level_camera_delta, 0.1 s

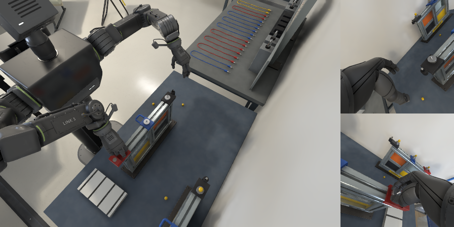R -178 692 247, 1 100 0, 67 0 -75, 16, tips 14 31 104, 22 55 107, 2 64 110, -8 34 55, -18 33 50. L 59 624 604, 0 100 0, -72 0 69, 62, tips 13 -2 104, 20 -76 105, 5 -77 105, -8 -33 56, -18 -33 50. Base. Camera 965, 2 86 51, 100 -2 0

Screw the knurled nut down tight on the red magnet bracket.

R491502497500530501485t502507497i494488496m501477493l500500500 L497498499500500500500t500500500m500500500r500500500l500500500 B500500500
